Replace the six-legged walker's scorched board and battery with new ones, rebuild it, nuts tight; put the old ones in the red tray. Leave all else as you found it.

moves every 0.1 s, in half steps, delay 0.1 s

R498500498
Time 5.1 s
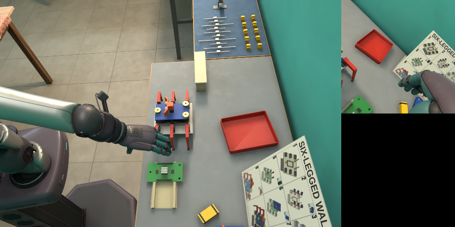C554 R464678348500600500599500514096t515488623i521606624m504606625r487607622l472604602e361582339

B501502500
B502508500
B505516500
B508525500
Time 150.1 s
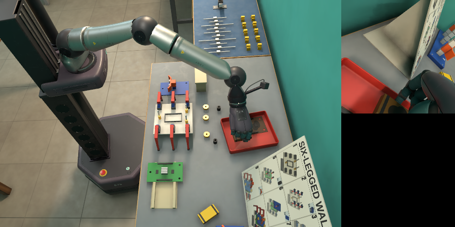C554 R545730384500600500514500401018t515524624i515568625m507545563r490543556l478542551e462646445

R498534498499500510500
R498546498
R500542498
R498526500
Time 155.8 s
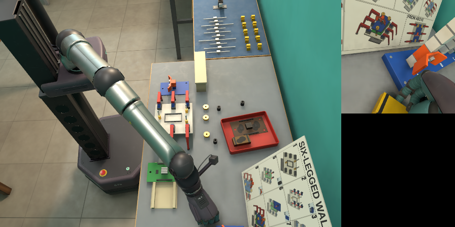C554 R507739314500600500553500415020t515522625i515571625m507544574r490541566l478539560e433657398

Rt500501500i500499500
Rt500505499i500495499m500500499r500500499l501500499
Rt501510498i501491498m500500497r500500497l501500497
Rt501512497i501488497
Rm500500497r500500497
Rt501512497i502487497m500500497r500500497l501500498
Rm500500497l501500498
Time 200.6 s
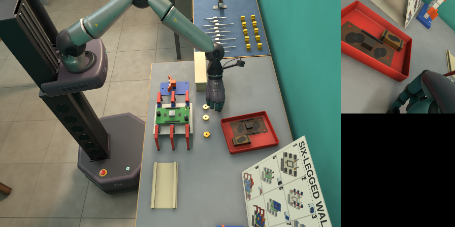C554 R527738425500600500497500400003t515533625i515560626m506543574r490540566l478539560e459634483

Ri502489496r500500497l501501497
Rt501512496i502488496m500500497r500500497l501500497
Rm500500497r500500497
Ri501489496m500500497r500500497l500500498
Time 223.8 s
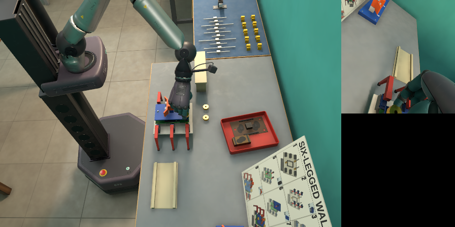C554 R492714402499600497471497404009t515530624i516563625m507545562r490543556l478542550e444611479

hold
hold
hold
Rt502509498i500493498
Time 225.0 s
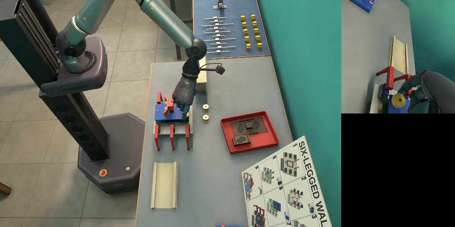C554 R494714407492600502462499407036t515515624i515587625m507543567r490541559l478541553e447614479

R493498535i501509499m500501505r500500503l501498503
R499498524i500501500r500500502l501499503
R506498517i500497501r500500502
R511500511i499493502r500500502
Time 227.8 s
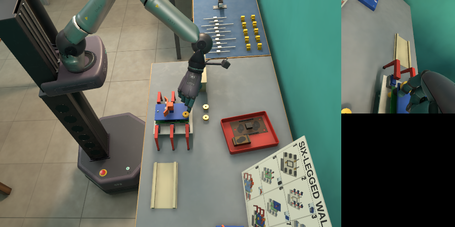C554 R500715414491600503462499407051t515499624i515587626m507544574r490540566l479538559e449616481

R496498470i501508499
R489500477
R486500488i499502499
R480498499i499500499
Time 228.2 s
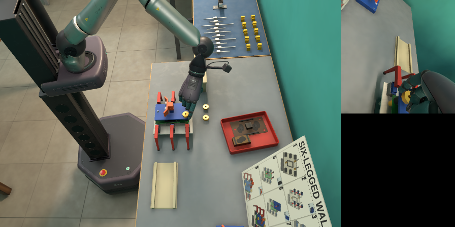C554 R499715410491600503462500407055t515499624i516595626m507544574r490540566l479538559e450617478

R472496506i499499500
R465496513
R464498519i497498500
R473500526
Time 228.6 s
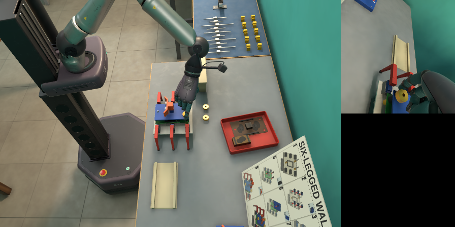C554 R495714410491600503463500407057t514499624i517599625m507544574r490540566l479538559e448614479

R486500530i497493501
R497498527i498492501
R507498521i500491501
R514498512i501492501
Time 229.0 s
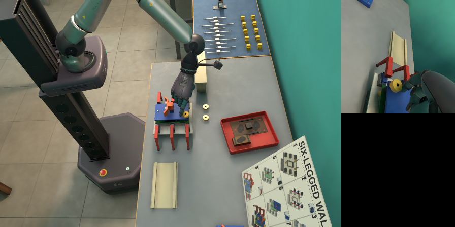C554 R493714415491600503462500407056t514499624i513596625m507544574r490540566l479538559e446613482

R519500504i502495501
R525500493i502498501
R534500485
R536500479i504503501
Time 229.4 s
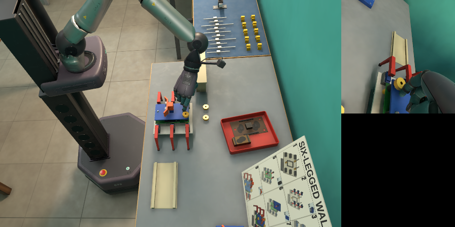C554 R496714416491600503462499408051t515499624i512586626m507544574r490540566l479538559e447614482

R525502477i504507500
R509500475i503508499
R499498474i501507499
R491498479i499504499
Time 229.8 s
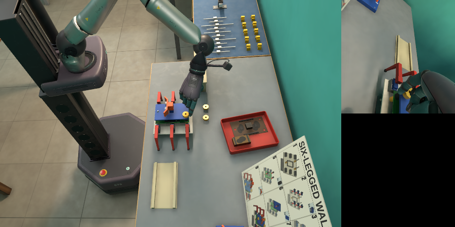C554 R500715412491600503462500407053t515499624i517592626m507544574r490540566l479538559e450617480

R486498488
R478498499i499500500
R475498507
R477498507i498500500
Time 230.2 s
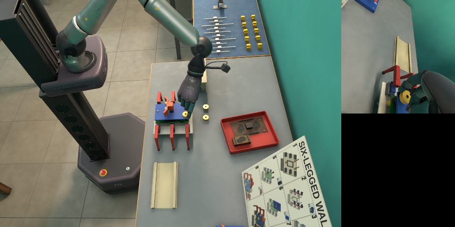C554 R498714410491600503463500407055t514499624i517595625m507544574r490540566l479538559e449616479

Ri497498500
hold
Ri496494501
Ri496492501
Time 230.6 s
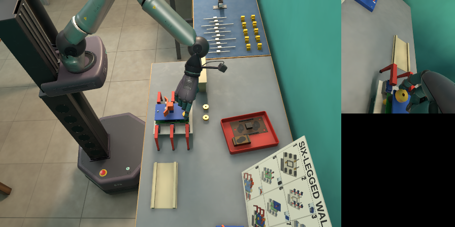C554 R496714410491600503463500407057t514499624i517599625m507544574r490540566l479538559e448615479

Ri496491501
Ri497490501
Ri498489501
Ri498489501
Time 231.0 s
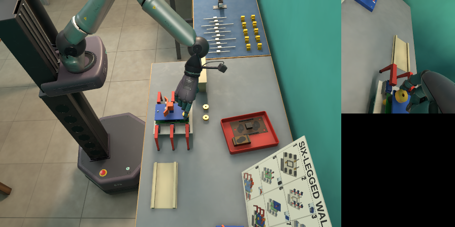C554 R496714410491600503463500407057t514499624i515599625m507544574r490540566l479538559e448615479

R497500506i498488501
R488500514
R478500519i498487501
R479498527
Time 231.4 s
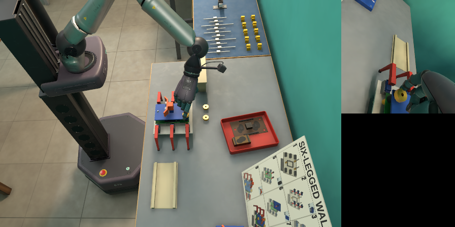C554 R495715410491600503463500407057t514499624i514598624m507544574r490540566l479538559e448614480

R490496530i500486502
R501496526i502489502
R507498519i503492501
R511500511i503498500
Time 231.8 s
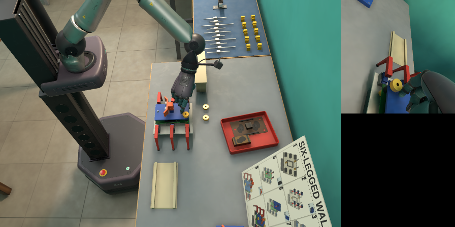C554 R493714415491600503463500407050t514499624i513585626m507544574r490540566l479538559e446613482

R514500502i501507499
R525500493i500510499
R534498483i500510499
R533498477i502511499
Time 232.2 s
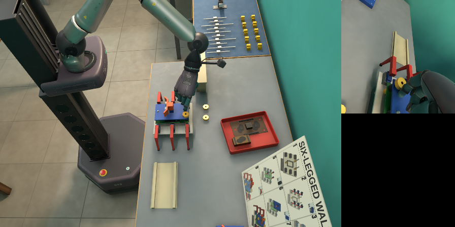C554 R496714416491600503462500407050t515499624i513586626m507544574r490540566l479538559e447614483

R523500475i502512499
R507500473i502512499
R494500472i501512498
R487498479i500508498
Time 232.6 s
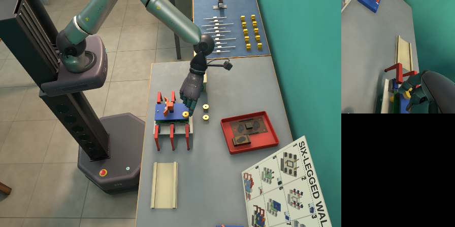C554 R501715412491600503462500407056t514499624i516596625m507544574r490540566l479538559e450617480

R486498488i499498500
R480498499i499495501
R472498506
R465498513i500497501
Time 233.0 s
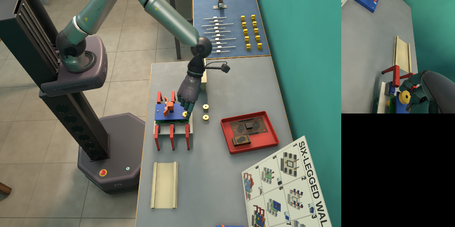C554 R498714410491600503463500407056t514499624i516597625m507544574r490540566l479538559e449616479

R464498519i498496501
R471500526i497493501
R486500528i497491501
R497500525i499490501
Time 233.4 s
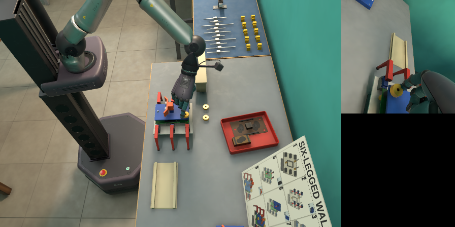C554 R493714412491600503463500407057t514499624i515600624m507544574r490540566l479538559e446613481

R507500521
R512500513i501493501
R517500504i501497501
R525500493i501499501
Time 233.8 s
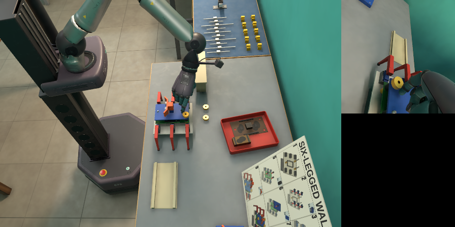C554 R494714416491600503462499407053t514499624i513590625m507544574r490540566l479538559e446613483

R534500485i502501501
R532500480i502504500
R523498475i503508499
R509498473i502509499
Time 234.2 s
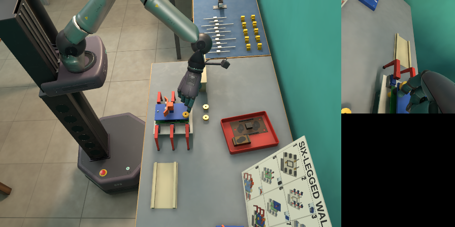C554 R500715414491600503462499407051t515499624i515586627m507544574r490540566l479538559e449616482

R496498472i502510499
R489498479i500508499
R484498486
R477498497i499502499
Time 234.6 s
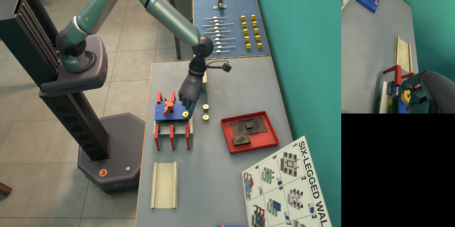C554 R499714410491600503462500407056t515499624i517597625m507544574r490540566l479538559e450617479

R471498506i499498500
R466498515i499497500
R466498519i497495500e481480509
R475498523i497493501
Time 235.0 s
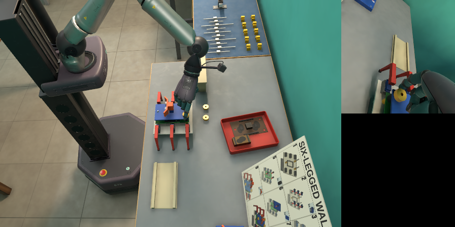C554 R495714411491600503463500407057t514499624i517600624m507544574r490540566l479538559e448615480

R488498528i497492501
R499500526i499492501
R507500521i500493501
R513500510i501496501
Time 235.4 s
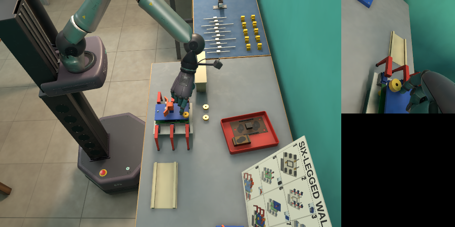C554 R493714415491600503462500407054t514499624i513593625m507544574r490540566l479538559e445612482

R518500502
R525500493i501500501
R534500485
R534500479i503504500
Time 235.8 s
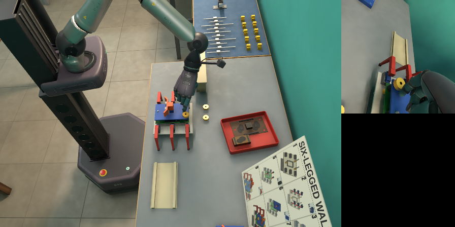C554 R496714416491600503462499408051t515499624i512587626m507544574r490540566l479538559e447614482

R523500475i503508499
R507500473i503509499
R496498472i502511499
R489498477i501509499
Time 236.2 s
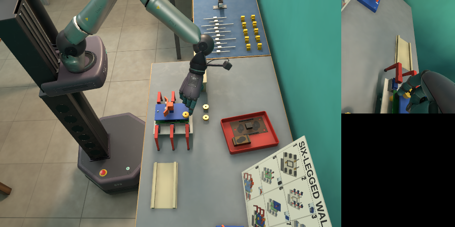C554 R500714413491600503462500407052t515499624i516589626m507544574r490540566l479538559e449617480

R484498488i500505499
R478500499i499501499
R472500506i499498500
R467498512i498496500
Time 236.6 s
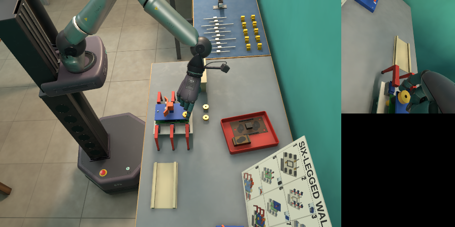C554 R498714410491600503463500407056t514499624i517598625m507544574r490540566l479538559e449616479

R466498517i497495501
R475498523i497493501
R487498526i498492501
R495500521i499491501
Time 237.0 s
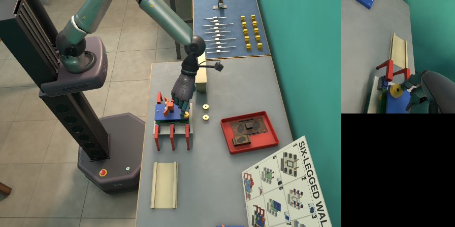C554 R493714413491600503463500407057t514499624i515599624m507544574r490540566l479538559e446613481

Ri500491501
hold
R500498500i501496501
Ri501499501
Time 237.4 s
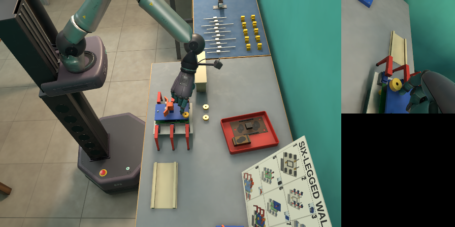C554 R493714415491600503462500407053t514499624i514591625m507544574r490540566l479538559e445613482

Ri501500501
Ri501501500
R502500500i501502500
R504500503i501503500
R509500505
R511498505i502502500
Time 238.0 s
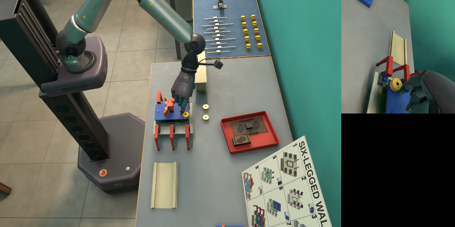C554 R493714415491600503462499407054t515499624i514592626m507544574r490540566l479538559e446613482

R514498502i502501500
R516498500i503501500
R518498496i504501500
R519498491i506500500
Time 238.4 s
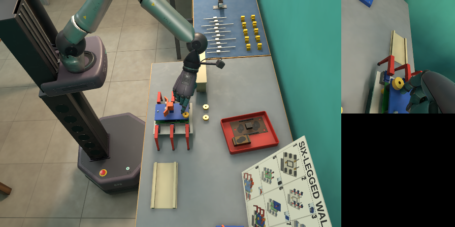C554 R494715416490599503461499408055t514499624i511594625m507544574r490540566l479538559e447614482

R521496489
R525496489i508500500
R500500498500500500500i508501501
Ri509501501
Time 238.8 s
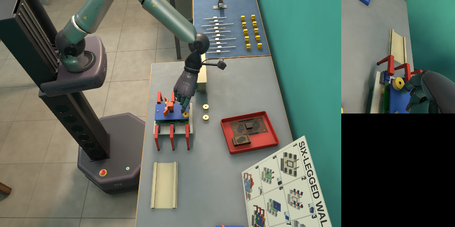C554 R495715416490599504459499409054t514499624i511594624m507544574r490540566l479538559e448615482

Ri510500501
hold
hold
hold
